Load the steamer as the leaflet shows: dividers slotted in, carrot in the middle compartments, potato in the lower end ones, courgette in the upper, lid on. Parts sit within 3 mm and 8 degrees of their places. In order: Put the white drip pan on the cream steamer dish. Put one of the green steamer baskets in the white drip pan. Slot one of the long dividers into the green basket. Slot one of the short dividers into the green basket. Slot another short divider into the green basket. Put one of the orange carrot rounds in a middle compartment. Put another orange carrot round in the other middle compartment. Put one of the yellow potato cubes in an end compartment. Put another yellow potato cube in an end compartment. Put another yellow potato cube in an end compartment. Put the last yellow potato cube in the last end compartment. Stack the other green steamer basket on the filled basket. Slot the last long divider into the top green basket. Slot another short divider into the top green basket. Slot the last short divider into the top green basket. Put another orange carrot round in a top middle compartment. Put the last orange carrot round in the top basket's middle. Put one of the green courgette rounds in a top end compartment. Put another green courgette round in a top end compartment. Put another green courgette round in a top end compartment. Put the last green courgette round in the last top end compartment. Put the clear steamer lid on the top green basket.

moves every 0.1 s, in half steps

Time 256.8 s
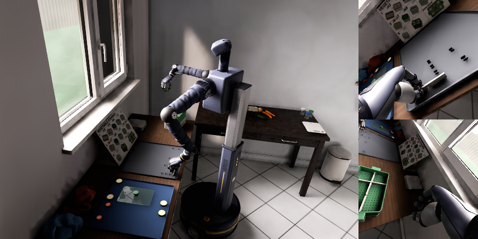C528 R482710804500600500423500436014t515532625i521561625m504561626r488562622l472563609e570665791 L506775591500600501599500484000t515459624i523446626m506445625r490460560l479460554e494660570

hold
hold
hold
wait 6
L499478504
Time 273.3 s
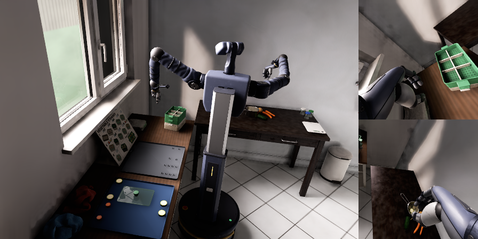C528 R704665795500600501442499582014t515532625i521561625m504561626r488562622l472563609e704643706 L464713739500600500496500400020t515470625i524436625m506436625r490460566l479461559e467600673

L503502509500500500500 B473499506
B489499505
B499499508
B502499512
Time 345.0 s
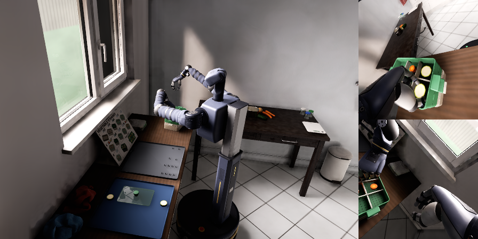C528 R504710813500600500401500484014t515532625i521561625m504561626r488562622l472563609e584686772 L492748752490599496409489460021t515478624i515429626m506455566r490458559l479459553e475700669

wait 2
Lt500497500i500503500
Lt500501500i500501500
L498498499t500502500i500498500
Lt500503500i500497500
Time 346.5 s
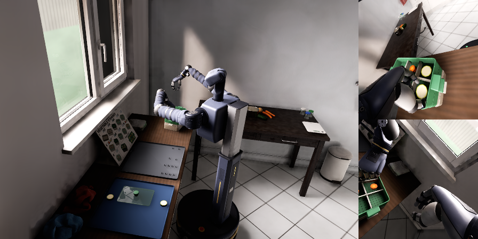C528 R504710813500600500401500484014t515532625i521561625m504561626r488562622l472563609e584686772 L492747752490599496409489460028t515482624i515424626m506456570r490458562l478460556e475700669

L503472499
L501456498t500501500i500500499m500500501r500500501l501500501
L500448500t500499500i500501500m500500502r500500502l501500502
L500452500m500500503
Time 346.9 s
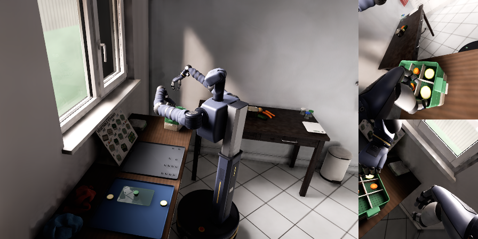C528 R503710813500600500401500484014t515532625i521561625m504561626r488562622l472563609e584686772 L492739752490599496409489460030t515485624i515423625m506456571r490459563l479460557e475696670

L500462500m500500503r500500502l500500502
L500476500
L500486500r500501501
Lr500501501
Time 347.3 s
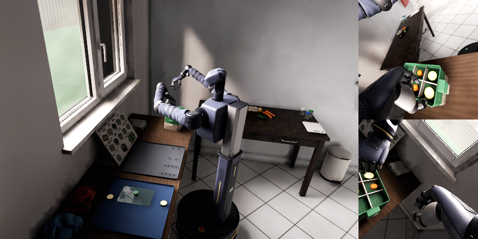C528 R504710813500600500401500484014t515532625i521561625m504561626r488562622l472563609e584686772 L492733752490599496409489460029t515484624i515423626m506456574r490459565l478460559e475693670

hold
L502498501
hold
Ll500501501
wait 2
Lt504498501i500496500m500500501
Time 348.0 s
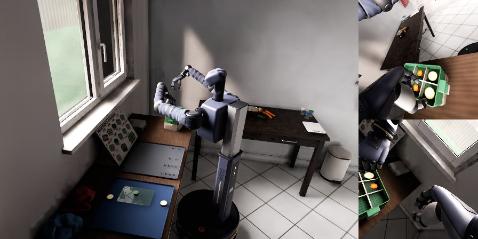C528 R503710813500600500401500484014t515532625i521561625m504561626r488562622l472563609e584686772 L492733752490599496409489460029t515484624i515423626m506456574r490460566l478461560e475693670

Lt529483498i501478498m499501515r500501505l501500501
Lt549461486i505456489m497472546r498491535l500500514
Lt549441468i508447479m497419545r494448554l492476541
Lt522433456i508460479m499397516r492404532l481436537
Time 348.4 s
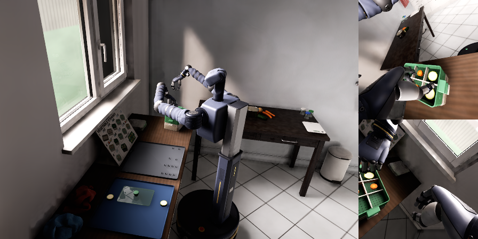C528 R504710813500600500401500484014t515532625i521561625m504561626r488562622l472563609e584686772 L492733752490599496409489460026t554461620i518392621m505448606r490460586l479462568e475693670

Lt493445459i507479485m501420488r494404498l480422514
Lt483468477i504491492m501464481r498440477l484439488
Lt492490493i501500500m500492494
Lt497506505i495518515m499521513r500504503l498494495
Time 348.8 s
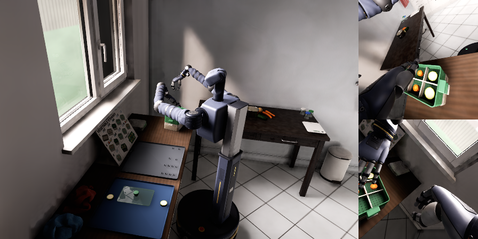C528 R504710813500600500401500484014t515532625i521561625m504561626r488562622l472563609e584686772 L492733752490599496409489460026t559398575i526361602m504352608r482357599l458382590e475693670

Lt494521512i490552527m499569515r502549522l502516510
Lt483535512i492580521m501597482r506592502l512559511
Lt471544503i496571509m503579455r507591464l519577481
Lt472539495i500540498m502538453r505556451l517560461
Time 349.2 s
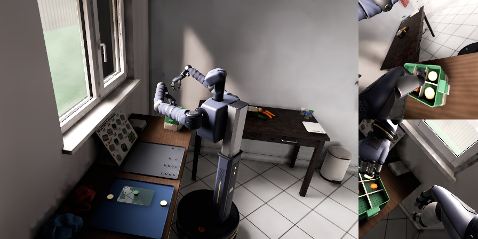C528 R504710813500600500401500484014t515532625i521561625m504561626r488562622l472563609e584686772 L492733752490599496409489460000t543429588i516435628m505448600r488444605l467437600e475693670

Lt478526494i501512498r502516466l511525464
Lt491511496i500502499
L501500498t496505498i500502500m500500497r500501494l501500494
L503502499502502494500t498502498i500505499r500500495
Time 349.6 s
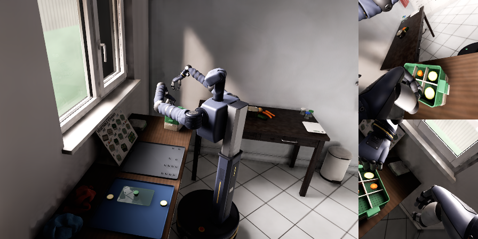C528 R504710813500600500401500484014t515532625i521561625m504561626r488562622l472563609e584686772 L492733752490599496409489460000t523454581i517448625m506457575r490460570l478462563e475693670

L508506501506506487500t498502499i500503499
L513510500512508483500i501503499r500499498
L517512499513508479500l500500499e490526486
L520512498515510475500
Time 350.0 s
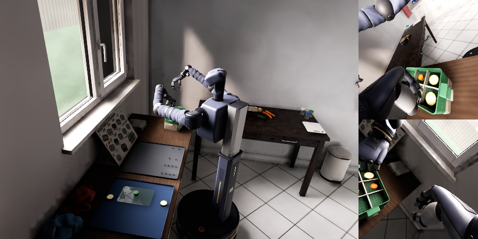C528 R504710813500600500401500484014t515532625i521561625m504561626r488562622l472563609e584686772 L495734752500600503407501464000t521456580i518454624m506456574r490460566l478461560e474698668

L519512500515510475500
L518512502513510475500
L516514501512510477500
L515512501511508480500i499498501
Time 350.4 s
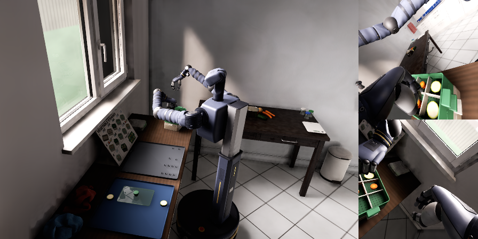C528 R503710813500600500401500484014t515532625i521561625m504561626r488562622l472563609e584686772 L500737753521597513407524473000t521456580i518454624m506456574r490460566l478461559e474705667

L511506499506504487500
L504502499503502492500
L503502499
hold
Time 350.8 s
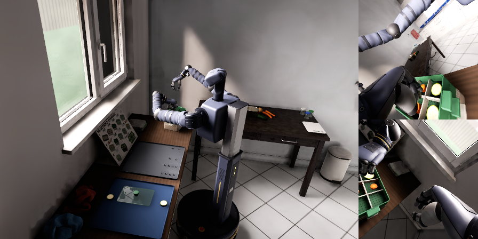C528 R504710813500600500401500484014t515532625i521561625m504561626r488562622l472563609e584686772 L502738753528595516408531476000t521456580i517452625m506456574r490460566l478461559e475708667

hold
hold
L500510500
L500522500
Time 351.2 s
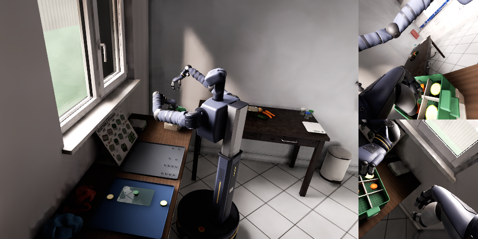C528 R504710813500600500401500484014t515532625i521561625m504561626r488562622l472563609e584686772 L502739753528595516408531476000t521456580i517452625m506456574r490460566l478461559e475709667

L500528500
L500526500
L500526500
L500526500
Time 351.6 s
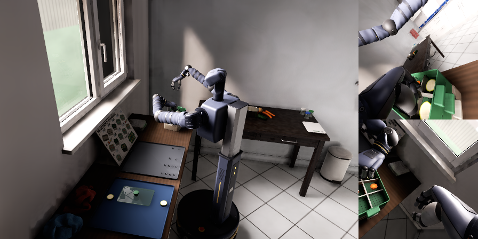C528 R504710813500600500401500484014t515532625i521561625m504561626r488562622l472563609e584686772 L502746753528595516408531476000t521456580i517452625m506456574r490460566l478461559e476711667

L500522500
L500518500i500501500
L500512500
L500506500
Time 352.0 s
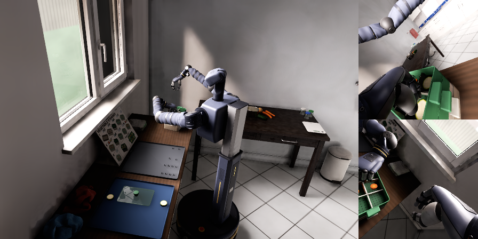C528 R504710813500600500401500484014t515532625i521561625m504561626r488562622l472563609e584686772 L502749753528595516408531476000t521456580i517452625m506456574r490460566l478461559e477713667

L499502497
L500500494
L501500492
L503498492
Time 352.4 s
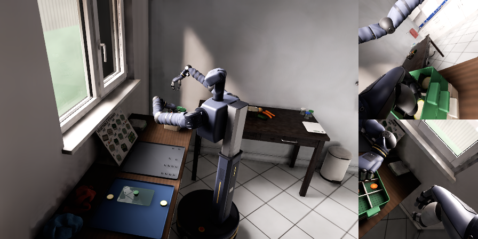C528 R503710813500600500401500484014t515532625i521561625m504561626r488562622l472563609e584686772 L502750752528595516408531476000t521456580i517453624m506456574r490460566l478461559e477714665

hold
hold
L499500502
L499500504
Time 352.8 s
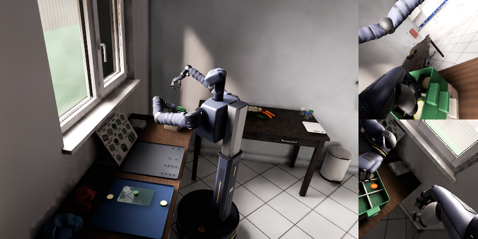C528 R504710813500600500401500484014t515532625i521561625m504561626r488562622l472563609e584686772 L502750752528595516408531476000t521456580i517453624m506456574r490460566l478461559e476714665

hold
hold
hold
L500480500e492486499
L501460498
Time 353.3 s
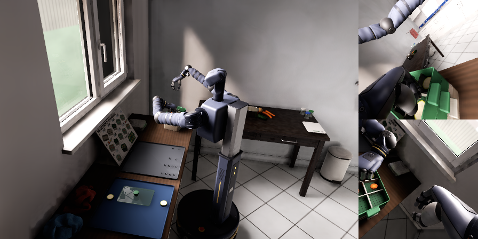C528 R504710813500600500401500484014t515532625i521561625m504561626r488562622l472563609e584687772 L502748752528595516408531476000t521456580i517453624m506456574r490460566l478461559e476713666

L506458494499502496500
L513470485500504487500
L523500476499506478500
L530530468499508472500
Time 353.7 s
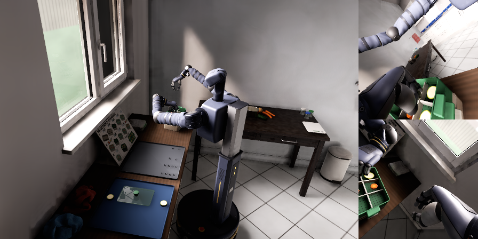C528 R504710813500600500401500484014t515532625i521561625m504561626r488562622l472563609e584687772 L505742749536592515410539479000t521456580i517453624m506456574r490460566l478461559e475714664

L534542467499510472500
L531538470498510474500
L524528478498508480500
L513528485497504489500
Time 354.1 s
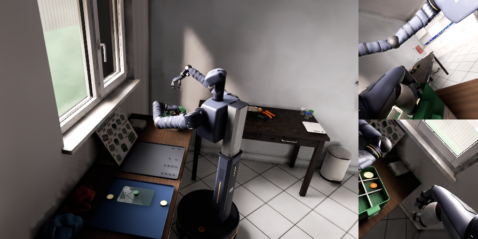C528 R504710813500600500401500484014t515532625i521561625m504561626r488562622l472563609e584686772 L512747744553584511417554484000t520456580i518455624m506456574r490460566l478461559e477722661

L510530489
L509532491498500493500
hold
hold
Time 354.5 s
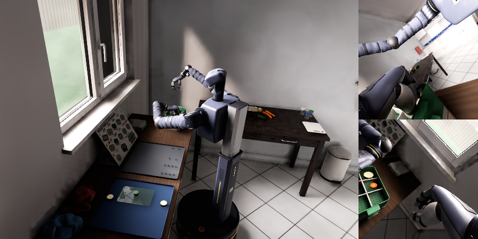C528 R504710813500600500401500484014t515532625i521561625m504561626r488562622l472563609e584687772 L512747743553584510417554485000t520456580i518456623m506456574r490460566l478461559e477722662

Lt502500500i499496501
Lt503500501
Li499495502
L506526494
L504522495
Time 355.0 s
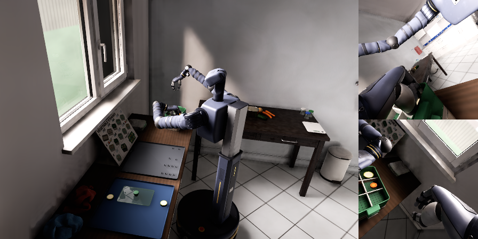C528 R504710813500600500401500484014t515532625i521561625m504561626r488562622l472563609e584687772 L512747743553584509417554485000t520456580i518456623m506456574r490460566l478461559e477722662

L503518497t503500501i499493502
L503512499
L500508500t503501501i499493502
L498500499i499493502
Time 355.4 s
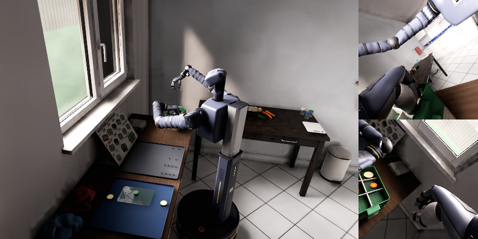C528 R504710813500600500401500484014t515532625i521561625m504561626r488562622l472563609e584687772 L512747744554584509418555485000t521456580i518455624m506456574r490460566l478461559e478722663

L498484499i499492502e494494494
L497464497
L497450497i499492502
L501446498t499500500i498491502
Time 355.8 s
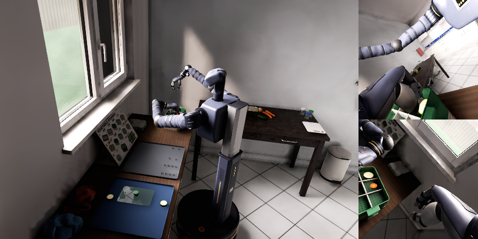C528 R503710813500600500401500484014t515532625i521561625m504561626r488562622l472563609e584686772 L511742743556583510419556485000t523456581i517452625m506456574r490460566l478461559e476719662

L499444496500498500500t498499500i499497501
L494446487499494504500i500501500
L482464458497484509500
L475484430495476515500e437508403
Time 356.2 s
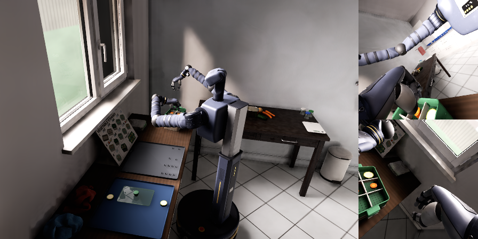C528 R504710813500600500401500484014t515532625i521561625m504561626r488562622l472563609e584686772 L510730741553584511418555481000t522456581i517450625m506456574r490460566l478461559e470717656

L473496417494472517500e438504389
L475498418492472516500i500501500e448496390
L476496420491472516500
L475496422491472516500
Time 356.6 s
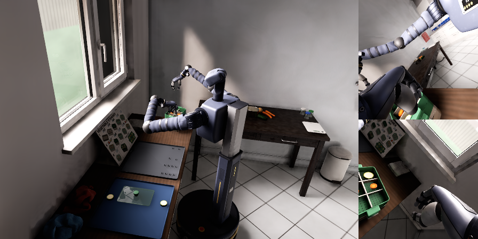C528 R503710813500600500401500484014t515532625i521561625m504561626r488562622l472563609e584686772 L503729722537591517419540458000t521456581i517452624m506456574r490460566l478461559e458716631

L475496422491472516500
L477496423489472515500
L477496425487474515500
L477496431487476513500
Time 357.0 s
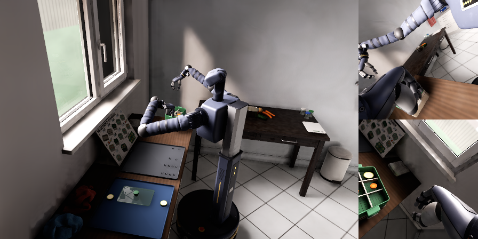C528 R503710813500600500401500484014t515532625i521561625m504561626r488562622l472563609e584686772 L498729707524596516425528441000t521456581i517453624m506456574r490460566l478461559e454711611

L482496448491482509500
L488498466494488504500
L493500483495494503500
L496500494497498501500
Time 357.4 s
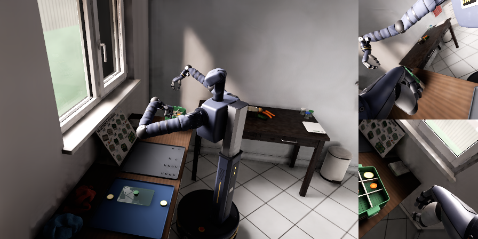C528 R503710813500600500401500484014t515532625i521561625m504561626r488562622l472563609e584686772 L494728696516598512432520430000t521456581i517453624m506456574r490460566l478461559e453708601

hold
L500500500
hold
hold
L506510508510500501500e501502490
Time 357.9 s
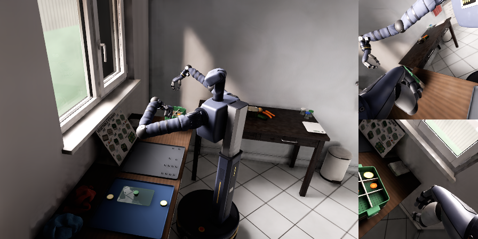C528 R503710813500600500401500484014t515532625i521561625m504561626r488562622l472563609e584686772 L494728696516598512432520430000t521456581i517453624m506456574r490460566l478461559e453708601

L509520518522500503500
L511528523528498505500
L514530528532496504500
L515530530532496504500
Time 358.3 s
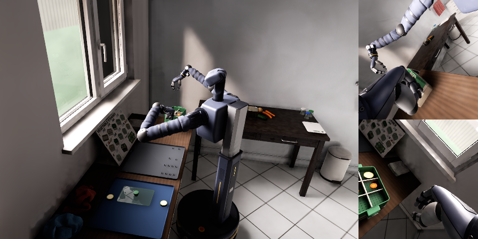C528 R504710813500600500401500484014t515532625i521561625m504561626r488562622l472563609e584687772 L496734703512593534432533434000t521456581i517453624m506456574r490460566l478461559e455712597

L513532532532496504500
L515532530535494503500
L515532530533492502500
L515532530533492502500
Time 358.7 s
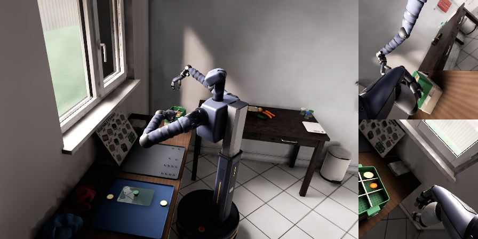C528 R503710813500600500401500484014t515532625i521561625m504561626r488562622l472563609e584686772 L499741711507582557434546441000t521456581i517453624m506456574r490460566l478461559e459721595

L513532532533492502500
L512534534532490500500
L514534534530490499500
L509536537529488501500
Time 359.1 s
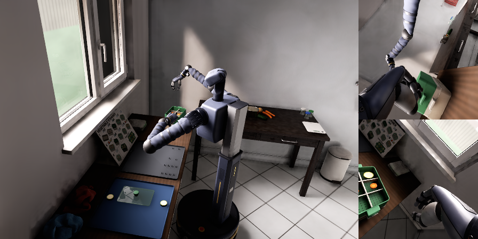C528 R503710813500600500401500484014t515532625i521561625m504561626r488562622l472563609e584687772 L502748719502567575438559449000t521456581i517453624m506456574r490460566l478461559e465731595

L506538540525490500500
L498534537515494499500
L491526535506496500500
L491518528
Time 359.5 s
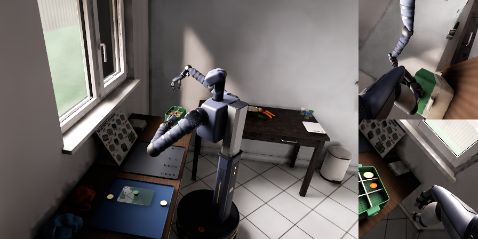C528 R503710813500600500401500484014t515532625i521561625m504561626r488562622l472563609e584687772 L501754727499559581440564452000t521456581i517453624m506456574r490460566l478461559e470740599

L492512518
L495508509
hold
hold
hold
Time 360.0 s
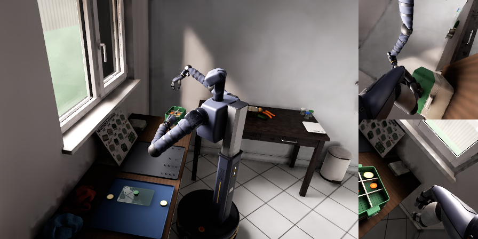C528 R503710813500600500401500484014t515532625i521561625m504561626r488562622l472563609e584687772 L500755729499559581440564452000t521456581i517453624m506456574r490460566l478461559e472743602

hold
L497500501
hold
L500500500
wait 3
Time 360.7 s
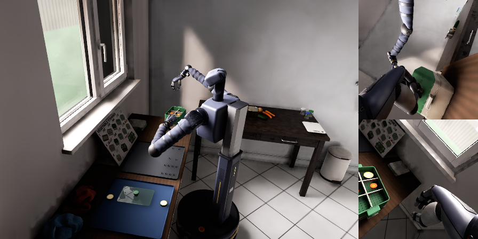C528 R504710813500600500401500484014t515532625i521561625m504561626r488562622l472563609e584687772 L500755729499559581440564452000t521456581i517453624m506456574r490460566l478461559e472743602

L499498504
L498498506
L498498506
L499498504
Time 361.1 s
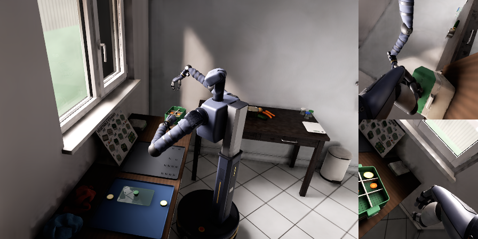C528 R503710813500600500401500484014t515532625i521561625m504561626r488562622l472563609e584687772 L499755730499559581440564452000t521456581i517453624m506456574r490460566l478461559e472743603

L499500504
L499500504
hold
hold
L500500500i500498501
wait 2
Li499498501
L499500502
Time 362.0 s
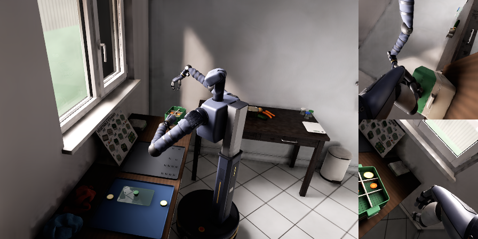C528 R503710813500600500401500484014t515532625i521561625m504561626r488562622l472563609e584687772 L499755731499559581440564452000t521456581i517453624m506456574r490460566l478461559e472743603

L499500504i499497501
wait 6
L499500502i499497501
hold
hold
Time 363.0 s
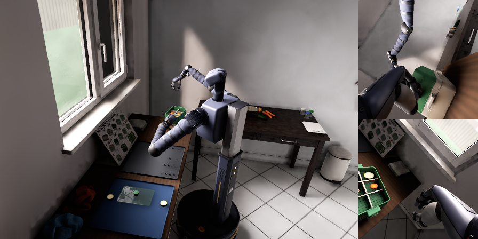C528 R503710813500600500401500484014t515532625i521561625m504561626r488562622l472563609e584687772 L499755731499559581440564452000t521456581i517453624m506456574r490460566l478461559e472743604

L499498502
L499500502
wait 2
L507494485i499496501
L513488468
